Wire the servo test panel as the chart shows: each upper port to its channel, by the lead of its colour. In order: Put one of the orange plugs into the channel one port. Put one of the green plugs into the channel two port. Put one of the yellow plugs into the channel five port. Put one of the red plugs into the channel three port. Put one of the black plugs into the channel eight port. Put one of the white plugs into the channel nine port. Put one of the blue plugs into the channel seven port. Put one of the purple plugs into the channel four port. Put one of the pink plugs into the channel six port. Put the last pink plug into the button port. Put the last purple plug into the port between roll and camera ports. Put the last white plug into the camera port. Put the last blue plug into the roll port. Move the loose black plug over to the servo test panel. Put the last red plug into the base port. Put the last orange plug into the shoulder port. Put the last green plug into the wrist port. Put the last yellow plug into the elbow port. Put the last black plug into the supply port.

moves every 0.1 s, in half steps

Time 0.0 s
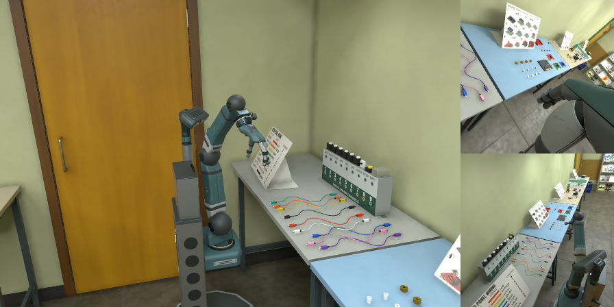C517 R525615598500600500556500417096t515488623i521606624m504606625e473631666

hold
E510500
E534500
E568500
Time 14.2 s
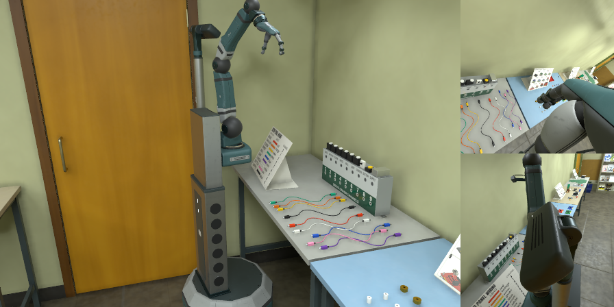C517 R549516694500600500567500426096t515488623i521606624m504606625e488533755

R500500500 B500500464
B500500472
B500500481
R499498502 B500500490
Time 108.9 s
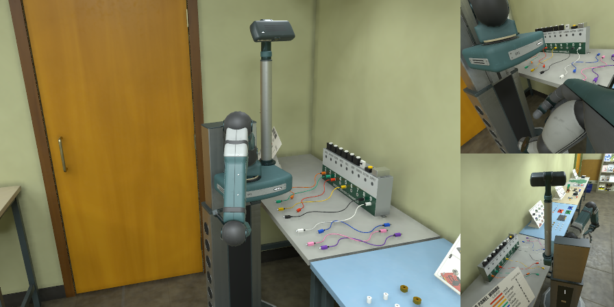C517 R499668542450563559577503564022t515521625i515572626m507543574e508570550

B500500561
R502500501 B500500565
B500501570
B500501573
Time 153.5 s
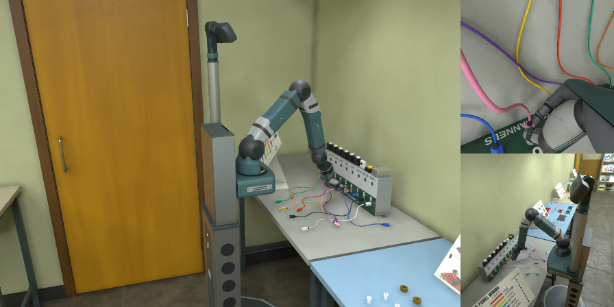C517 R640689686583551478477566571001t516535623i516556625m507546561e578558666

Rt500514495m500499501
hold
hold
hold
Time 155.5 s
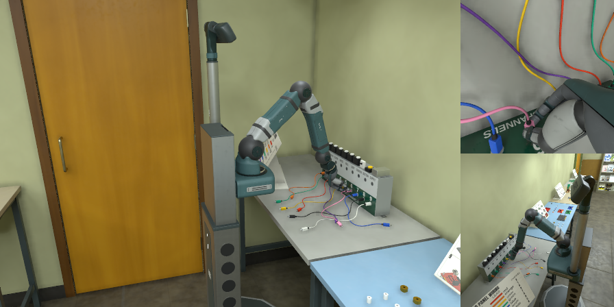C517 R645689687583552478476567570000t517536623i517556624m507545562e579560666

R520500505
R521502508
R520502510502500496500
R521500508
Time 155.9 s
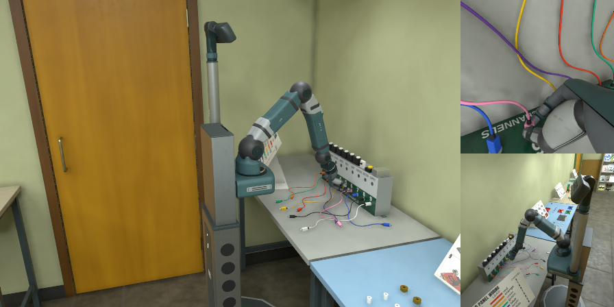C517 R646690688583551478477567571000t517536623i517556624m507545562e580560666

R518500504
R515498501
hold
hold
R504500502
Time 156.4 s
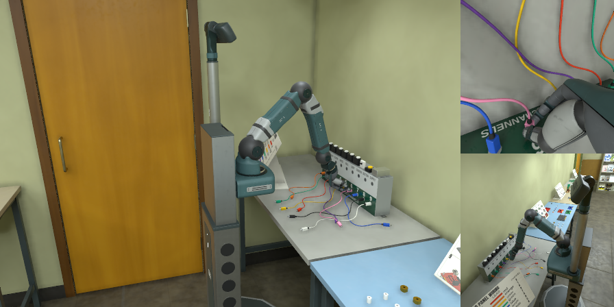C517 R646690688583551478477567570000t518537623i517556624m507545562e580561666

R496500500
R492500498
R492500498t503530485i506468482
R496500498500500500500t502524489i504474486
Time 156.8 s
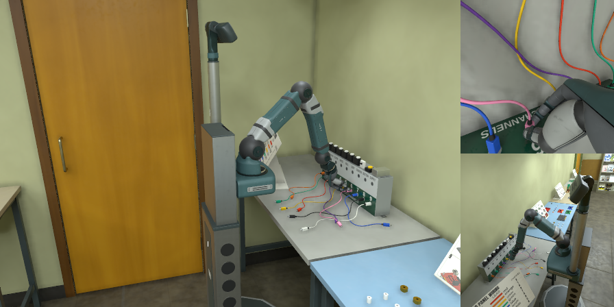C517 R645690688583551479477567571000t516536623i517556625m507545562e579560666

R498500499t503528487i505470484
R502498501t504531484i507467480
R506498501t504533483i506466479
R508498502t504530485i506468481
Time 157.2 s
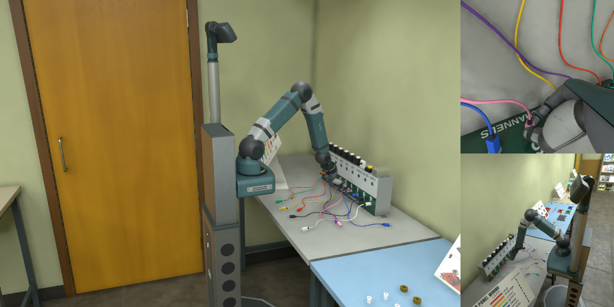C517 R645690688583551478477567571000t516536623i516556625m507545562e580560666

R510498503t504531484
R514500503t504533483i507466479
R514500503
Rt503532483
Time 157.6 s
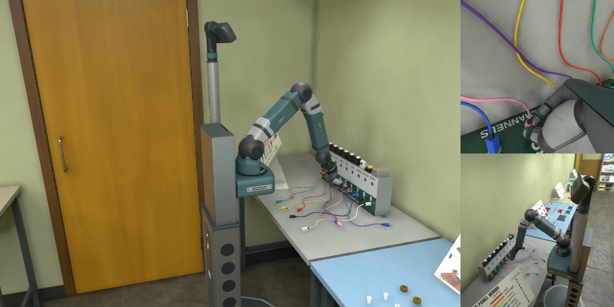C517 R646690688583551478477567571000t518536623i517556624m507545562e580561666

hold
R513498504
hold
Rt501525489i505473486
R508500502t500509497i501490496
R504500502t500499500i500501500
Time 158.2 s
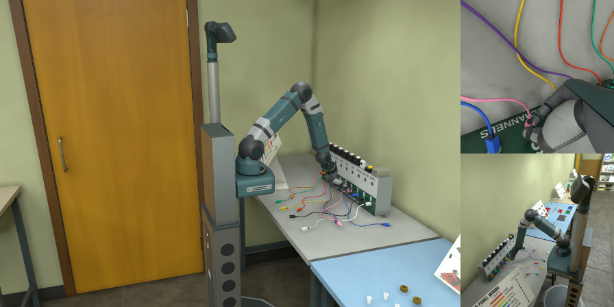C517 R646690688583551478477567571000t518536623i516557625m507545562e580561666

Rt500497500i500503500
Rt500495500i500505500
Rt498492500i499509500m500499505
Rt498492501m500499504
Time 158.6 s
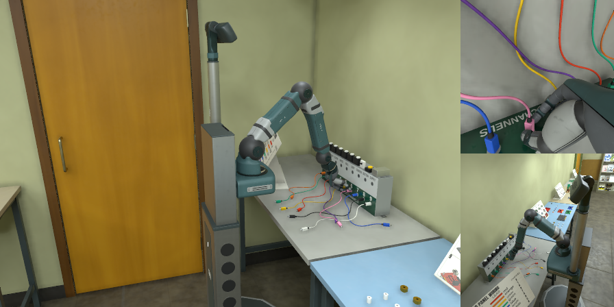C517 R646690688583551479477567571010t517529623i516564625m507544564e580561666

Rt498495501m500499508
R499500497m500500504
R494502495498496495500
R491504491497492492500m499500504
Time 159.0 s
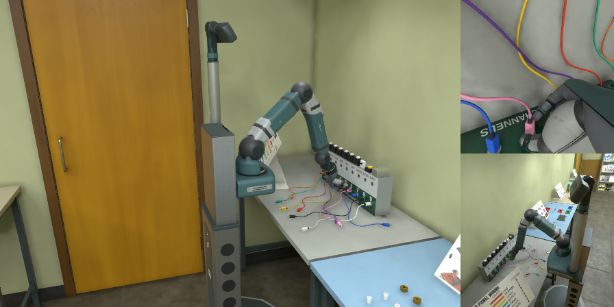C517 R645690688585549480477568570015t516526624i515568625m507544569e580561666

Rm499500503
hold
Ri500501500m500501503
Rt500504500i500497500
Rm500500502
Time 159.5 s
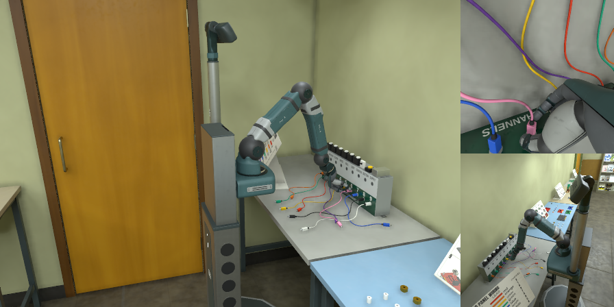C517 R645690687586547481477569569015t516526624i515568625m506544574e580561666

hold
Rt500503500i500497500
Rt500503500i500497500
Rt499503500i500497500
Rt499503500i500497500
Rt499503500i500497500
Rt500503500i500496500
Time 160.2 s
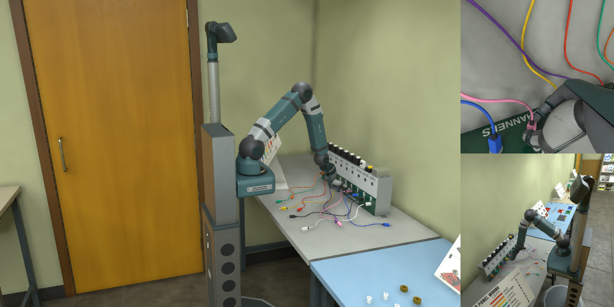C517 R645690687586548481477569569004t515534624i516561625m506543574e580561666

Rt500503500i500496500
Rt500503500i500496500
Rt500499500i499500500
Rt502514495i503485494m500500498
Rt504528487i506472486m500500497
Rt505537480i508464479
Rm500500497
Rm500500497
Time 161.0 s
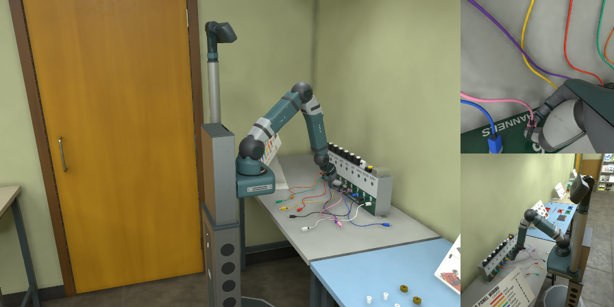C517 R645690687586548481478569569000t515538623i516558625m506544571e580561666

Rm500500497
Rm500500497
Rm500500497
hold
R501498498m500500497
R505496498499498497500
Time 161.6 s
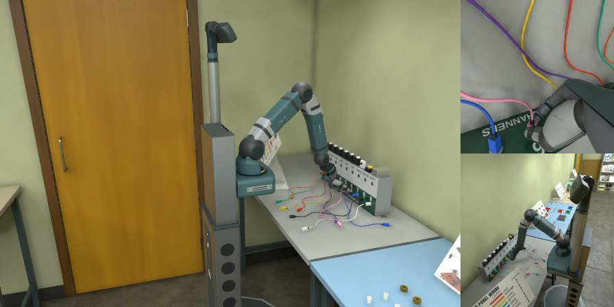C517 R645690687586548481477569569000t515538623i516558625m506544566e580561666

R510496498
R512496499m500501498
R513494497
R514492498
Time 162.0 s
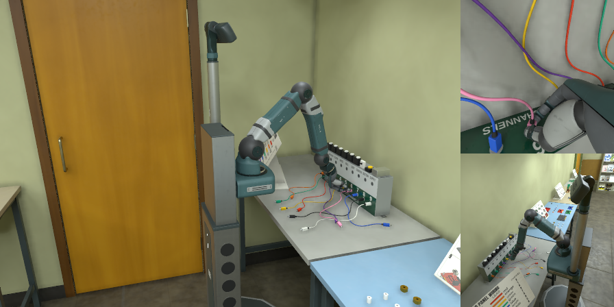C517 R645690687586547481477569568000t516539623i516559625m506545564e580561666

Rt504533482m500500499
R515496501501500498500
R513498504
R513500506
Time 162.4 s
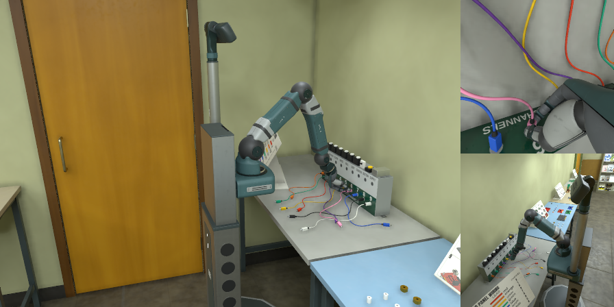C517 R646690687586547481477569568000t516539623i516559625m506545563e580561666

R515500505
R516498504
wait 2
R510498503t502524489i505473487
R504500500t500507498i501492498
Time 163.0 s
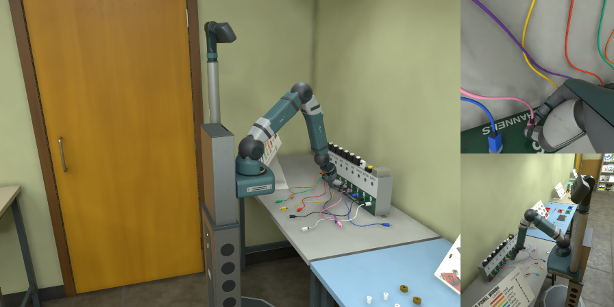C517 R646690687586547481477569568000t516539623i516558625m506545563e580561666

Rt500499500i500501500
Rt500497500i499503500
R506500501t500494500i499505500m500500501
Rt499489501i499509500m500501504
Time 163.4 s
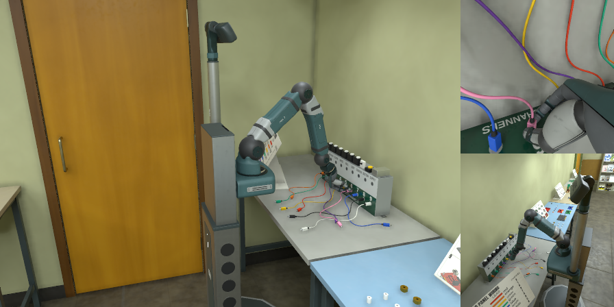C517 R646690687586547481477569569004t516535623i515562625m506545563e580561666

Rm500499504
Ri500503500m500499508
Rt500498500
R487494498t500495500i500504500m500501504
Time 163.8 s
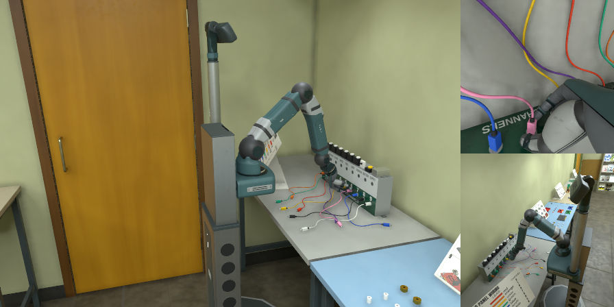C517 R646690687586547481478569569015t515526624i515568625m506544571e580561666

R466488496500498500500t500495500m500500502
R449480481496498507500m500500502
R443472458489502517500
R448470434485506530500m500500502
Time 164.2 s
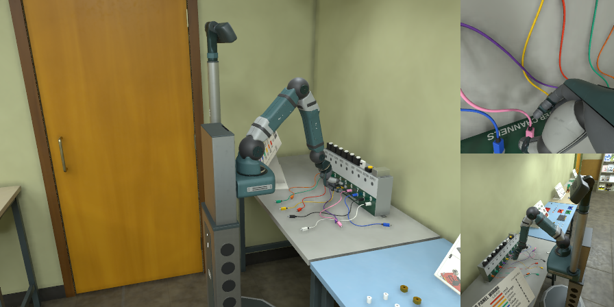C517 R636686683584551480473570566022t515522624i515573625m507544573e574554663

R461470418479510543500
R471472410477512551500
R480476410477514555500
R484476411480514559500
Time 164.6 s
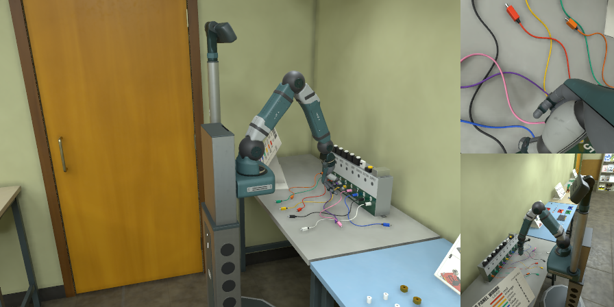C517 R628681664560572465453567558022t515521624i515573625m507544574e569548654

R485478414483516561500
R486480417486516560500
R486480420489516562500
R485480419492518561500
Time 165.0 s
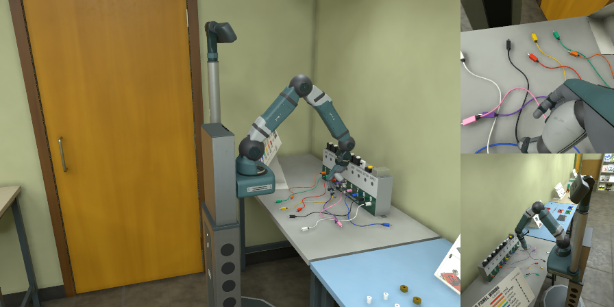C517 R623677645519585452433547557022t515521624i515573625m507544574e577552647

R485482419495520560500
R482484415499520560500
R481484412502524559500
R480494414502524550500
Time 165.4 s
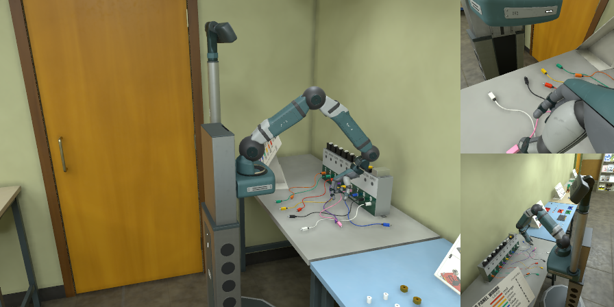C517 R617672625474584452429517568022t515521624i515573625m507544574e589565636

R482508424504522538500
R487520446504516524500
R495528475501508512500
R498522495
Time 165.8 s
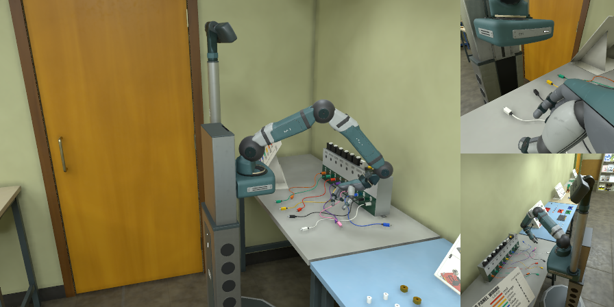C517 R614676613453578459436501577022t515521624i515573625m507544574e595576625

R499510502
R499502502500500500500
hold
hold
hold
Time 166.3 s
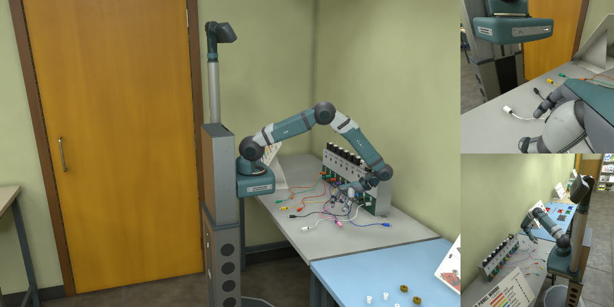C517 R613677613452578459436501577022t515521624i515573625m507544574e596577625

R509480504500498500500
R521464508498498499500
R530472512487504489500
R532492516478510478500
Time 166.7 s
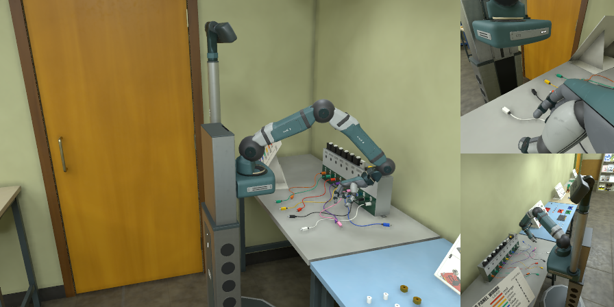C517 R618672615455578456436506577022t515521624i515573625m507544574e595574627

R531504518471518468500
R530508517469526460500
R526510515469532455500
R522512513473534455500
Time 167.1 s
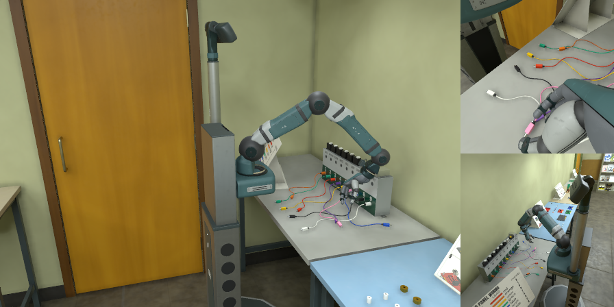C517 R625674619467577445458540581022t515521624i515573625m507544574e590566631

R519514512478536455500
R515514510481538453500
R510516507486540453500
R503520508489540454500
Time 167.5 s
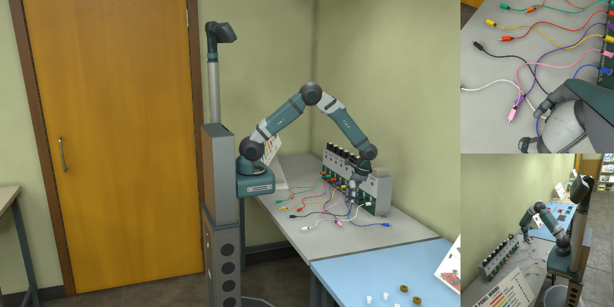C517 R628677622477578442500560580022t515521624i515573625m507544574e582557634

R495520506492542454500
R487518504496542453500
R479516501499544453500
R475514501503544454500
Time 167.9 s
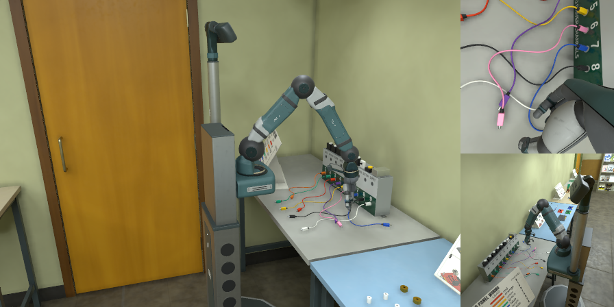C517 R626682623486582445546555570022t515521624i515573625m507544574e574549634

R475512501507542454500
R473514500510542453500
R472518497512542454500
R472522497513538455500
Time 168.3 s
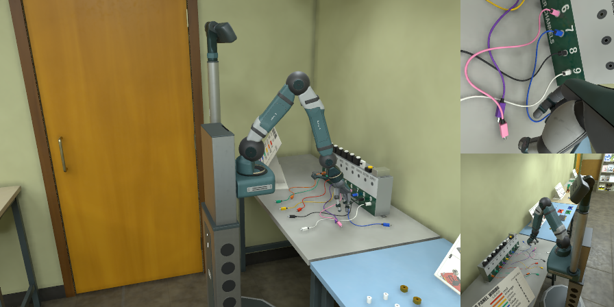C517 R621685623499589454581528552022t515521624i515573625m507544574e570547633

R477524497513532460500
R482526496512526466500
R488528496508516479500
R494528499503506490500
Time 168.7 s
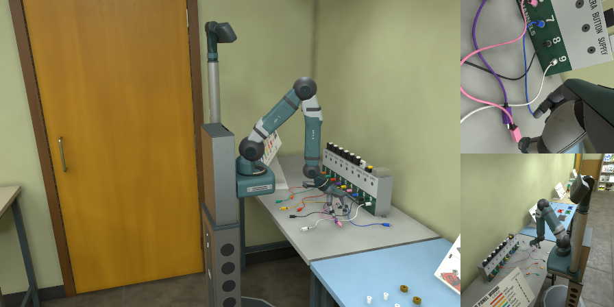C517 R617691622512591461593503536022t515521624i515573625m507544574e578553630

R497518501
R500506500500500500500
hold
hold
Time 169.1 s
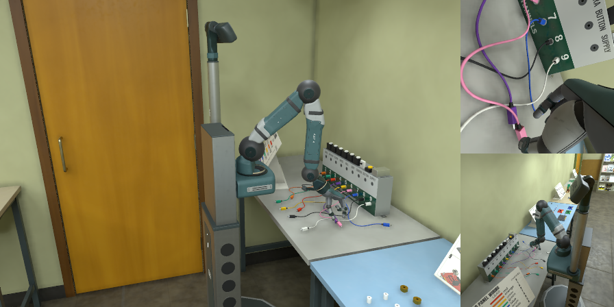C517 R617693622513591461594502535022t515521624i515573625m507544574e580555630

R501508494502504501500t500505500i500495500
R500518487504508502500
R502524487504508502500i500495500
R502524492t500504500i500495500
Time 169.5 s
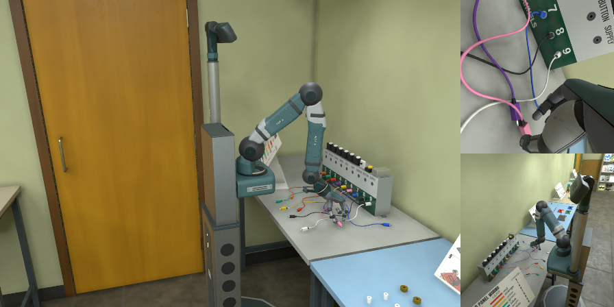C517 R617697620510592463595502531016t515526624i515569625m507544574e583558628

R499518497500502500500i500495500
R500512500t500503500i500495500
R500506500t500503500
Rt500508498i501491497m500500499
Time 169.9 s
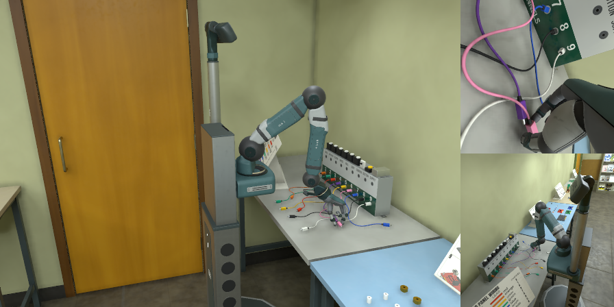C517 R617700620510592463595502530010t515529624i515563626m507544574e585561627

Rt500502500i500499500m499500500
R500500500t499503500i500497500
Rt500498501i500502501
Rt502516495i503485494m500500498
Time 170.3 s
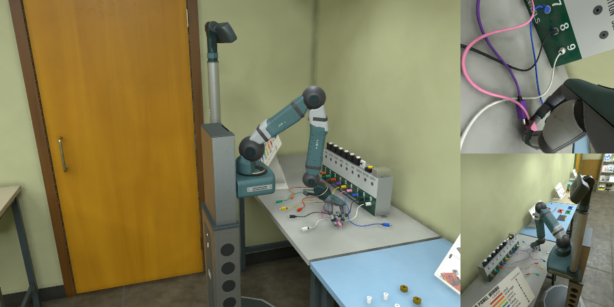C517 R617700620510592463595502531005t515532624i516560625m506544574e585561627

Rt504530487i506471486m501500497
Rt500501500i499501500m501500500
Rt501514496i502488496m500500499
Rt503527487i505475487m500500497
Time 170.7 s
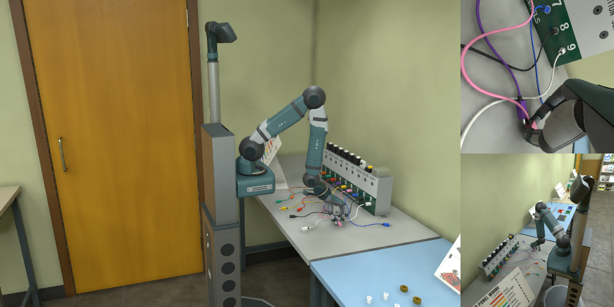C517 R617700620510592463595502531001t515535623i516558624m507544573e585561627

Rt505535482i507467481m500500497
Rm500500497
Ri507466480m500500497
Rm500500497
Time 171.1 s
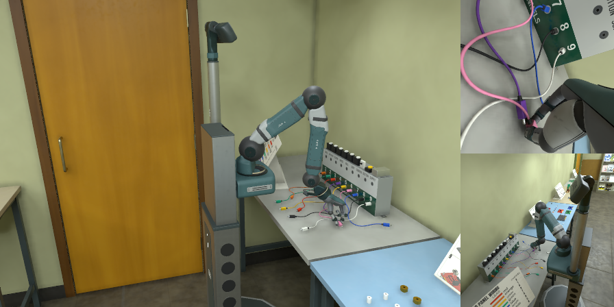C517 R617700620510592463595502531000t515537623i516557624m506544569e585561627

Rm500500497
Rt506534482m500500497
R500496500
R500486500m500500497
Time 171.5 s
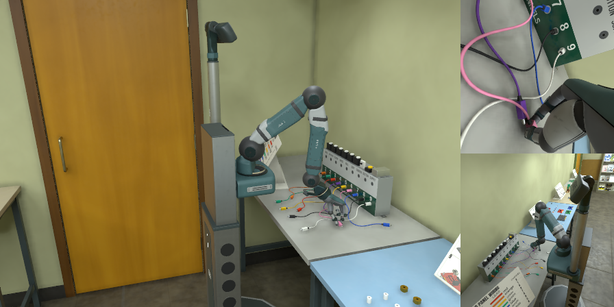C517 R617699620510592463595502531000t515537623i516557624m507544565e585560627

R502476505500498500500
R504466509497494501500
R511458519494484504500
R517454533485470508500
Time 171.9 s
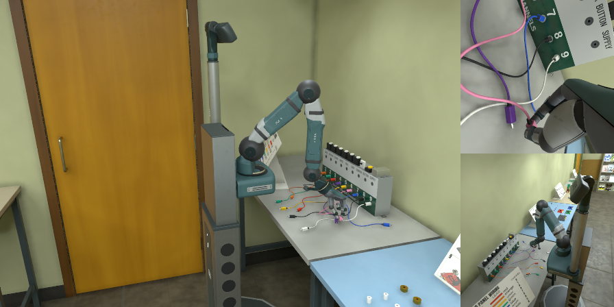C517 R618692622511591461593504536000t515537623i516557624m507544563e579554630

R521456544479458512500
R524460550476452513500
R524464550474448512500
R522466549472446511500
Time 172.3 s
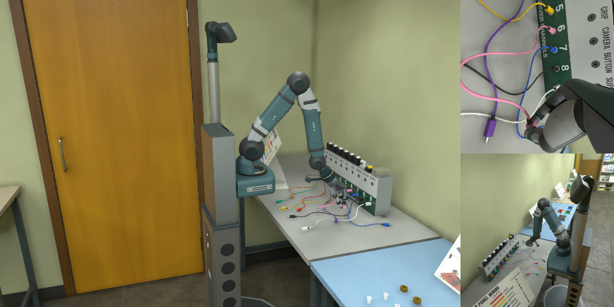C517 R623683632520584450574521564000t515537623i516557624m507544563e570546637

R523468547473446509500
R522470546473448509500
R520470546475448510500
R520470546473446509500
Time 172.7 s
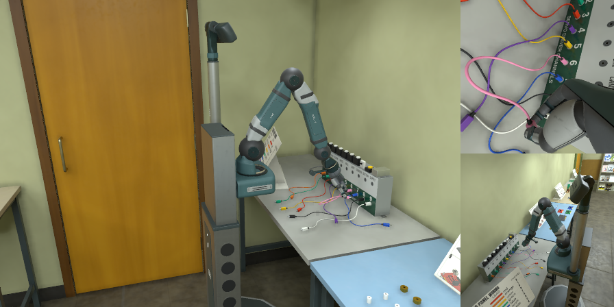C517 R629676641536575445542540582000t514537623i516557624m507544563e564543642

R522468546474446507500
R522468546476446508500
R526468546476446508500
R539468548477446506500
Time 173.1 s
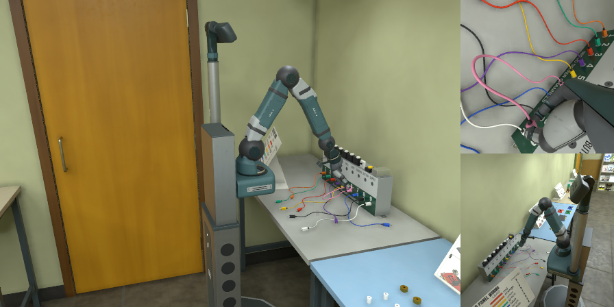C517 R634669651554567449504558581000t514537623i516557624m507544563e561541646

R547476544479452505500
R551488532485466504500
R546496521492480503500
R535498515497490501500
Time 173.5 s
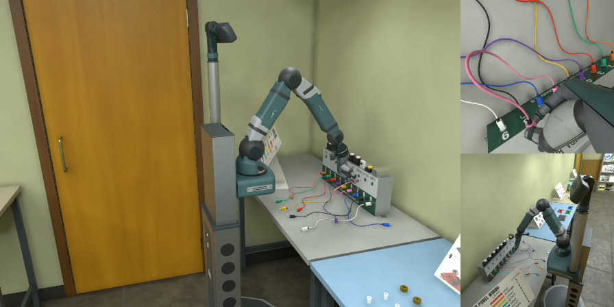C517 R645665658564564458481567572000t514537623i516557624m507544563e564543649

R522500509
hold
hold
hold
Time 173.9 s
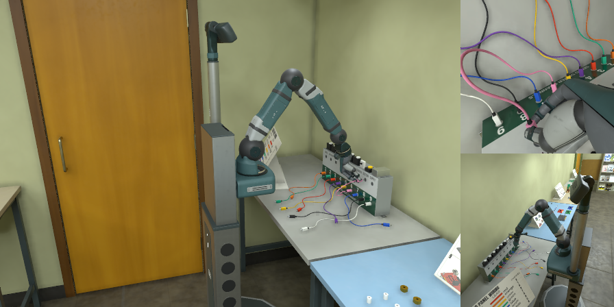C517 R648665660565563458480567571000t514537623i516557624m507544563e566545649

hold
R502500501500500500500
R504500500
R509500500
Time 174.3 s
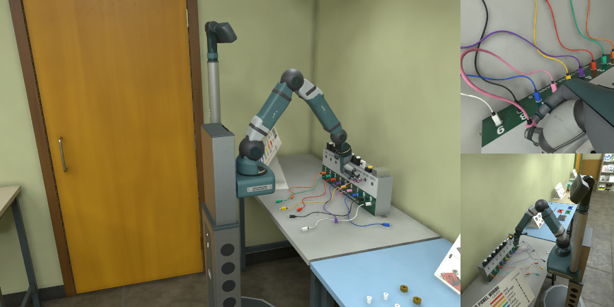C517 R649665660565563458480567571000t514537623i516557624m507544563e566545649

R511498501t507534482m500501499
R512498504
R511500505
R510502503
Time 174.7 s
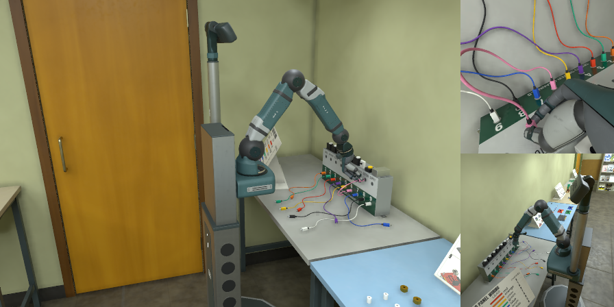C517 R651665660565564458480567571000t515537623i516557624m507545562e568546650

R513500502
R513500502
R514500503
R514500503
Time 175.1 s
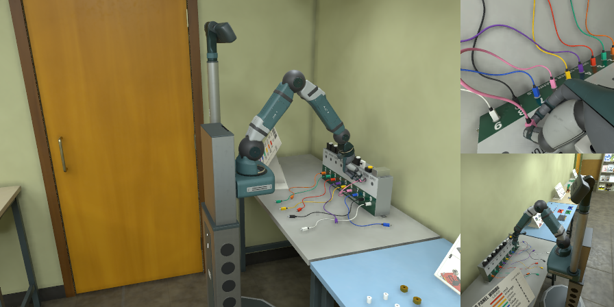C517 R652665661565564458480567571000t517537623i516557624m507545562e569546650

R514498503
R515496501
hold
R515498501
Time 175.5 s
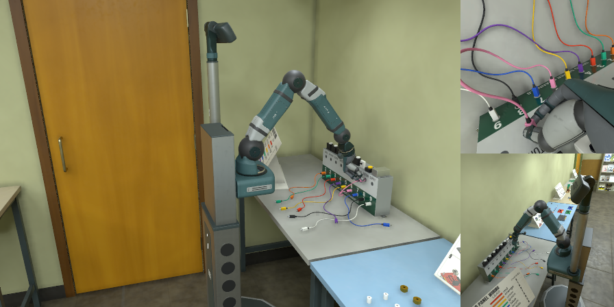C517 R652665661565564458479567571000t517537623i517557624m507545562e569546650

hold
R514500503
hold
hold
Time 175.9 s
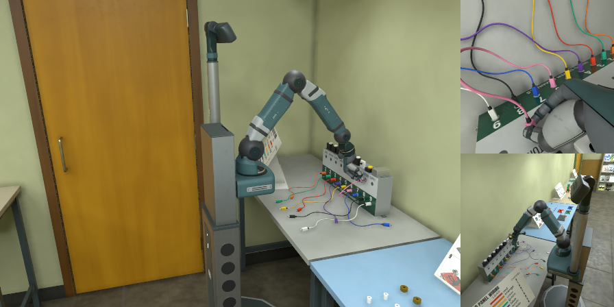C517 R653665661565564458479567571000t517537623i517557624m507545562e569547650

R513500502
R511498501
hold
hold
